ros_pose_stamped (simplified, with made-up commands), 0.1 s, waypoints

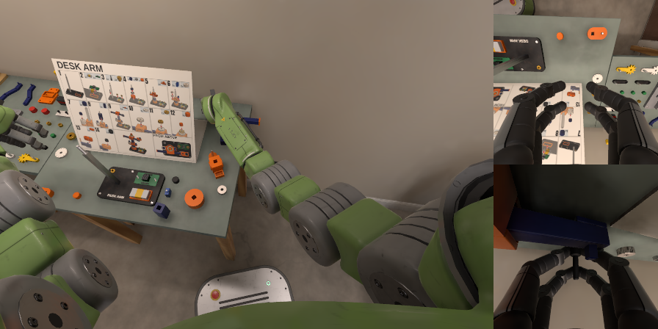R 777 -10 29, 74 5 -67, -7 100 0, 9, tips 18 -12 146, 18 13 147, -18 5 145, -18 -5 145. L 577 486 197, 16 -6 -99, 34 94 0, 30, tips 18 23 147, 18 -23 146, -18 -22 146, -18 23 147. Base. Camera 100 -10 725, 48 -9 -87, -19 -98 0
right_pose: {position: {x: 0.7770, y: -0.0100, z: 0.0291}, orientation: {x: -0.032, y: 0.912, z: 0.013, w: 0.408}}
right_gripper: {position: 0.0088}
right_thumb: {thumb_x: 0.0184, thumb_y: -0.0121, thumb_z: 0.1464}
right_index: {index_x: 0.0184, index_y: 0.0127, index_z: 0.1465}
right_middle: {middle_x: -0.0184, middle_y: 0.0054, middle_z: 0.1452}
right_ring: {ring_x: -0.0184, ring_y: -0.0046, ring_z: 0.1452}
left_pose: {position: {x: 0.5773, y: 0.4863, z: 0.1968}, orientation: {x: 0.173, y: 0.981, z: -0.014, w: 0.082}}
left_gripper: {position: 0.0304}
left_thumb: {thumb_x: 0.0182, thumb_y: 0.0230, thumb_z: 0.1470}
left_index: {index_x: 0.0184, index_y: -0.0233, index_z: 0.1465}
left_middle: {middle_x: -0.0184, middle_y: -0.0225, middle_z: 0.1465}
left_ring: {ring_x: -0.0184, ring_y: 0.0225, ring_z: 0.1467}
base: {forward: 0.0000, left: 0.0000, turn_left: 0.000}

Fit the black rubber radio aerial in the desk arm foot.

right_pose: {position: {x: 0.7771, y: -0.0100, z: 0.0290}, orientation: {x: -0.031, y: 0.914, z: 0.014, w: 0.404}}
right_gripper: {position: 0.0000}
right_thumb: {thumb_x: 0.0184, thumb_y: 0.0080, thumb_z: 0.1359}
right_index: {index_x: 0.0184, index_y: -0.0168, index_z: 0.1308}
right_middle: {middle_x: -0.0184, middle_y: -0.0198, middle_z: 0.1299}
right_ring: {ring_x: -0.0184, ring_y: 0.0197, ring_z: 0.1300}
left_pose: {position: {x: 0.5774, y: 0.4868, z: 0.1967}, orientation: {x: 0.173, y: 0.981, z: -0.014, w: 0.082}}
left_gripper: {position: 0.0315}
left_thumb: {thumb_x: 0.0182, thumb_y: 0.0231, thumb_z: 0.1470}
left_index: {index_x: 0.0184, index_y: -0.0239, index_z: 0.1465}
left_middle: {middle_x: -0.0184, middle_y: -0.0223, middle_z: 0.1461}
left_ring: {ring_x: -0.0184, ring_y: 0.0222, ring_z: 0.1464}
base: {forward: 0.0000, left: 0.0007, turn_left: -0.001}
